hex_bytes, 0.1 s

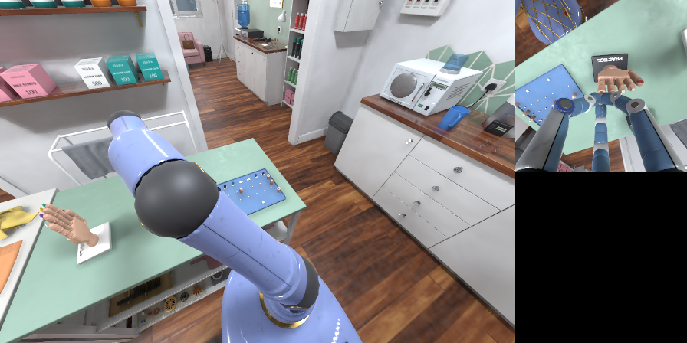R -315 477 368, 0 100 0, -85 0 52, 2, tips 0 -8 146, 7 4 146, -8 5 147. Base. Camera 731, 0 72 69, 100 0 0

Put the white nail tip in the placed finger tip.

8037FE823800800800FFF800800800800800800800800800800800800
